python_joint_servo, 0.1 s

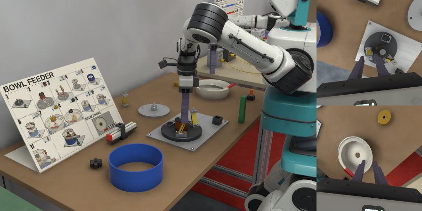R joints 97 67 -98 77 -73 92 -10, 465 -426 90, -9 24 -97, 33 -91 -26, 30. L joints -50 143 48 118 -67 64 84, 390 181 100, 0 1 -100, 34 -94 -1, 38. Torso joints 325. Base. Camera -4 1279 640, 38 -84 -39, -91 -42 0
right.servo_j([1.688, 1.169, -1.702, 1.340, -1.267, 1.607, -0.179])
right.gripper.move(0.030)
left.servo_j([-0.867, 2.499, 0.831, 2.064, -1.175, 1.118, 1.462])
left.gripper.move(0.038)
torso.move(0.325)
base.move(0.000, 0.000, 0.000)

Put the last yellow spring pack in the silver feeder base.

right.servo_j([1.687, 1.168, -1.703, 1.340, -1.267, 1.606, -0.179])
left.servo_j([-0.793, 2.474, 0.898, 2.034, -1.080, 1.232, 1.418])
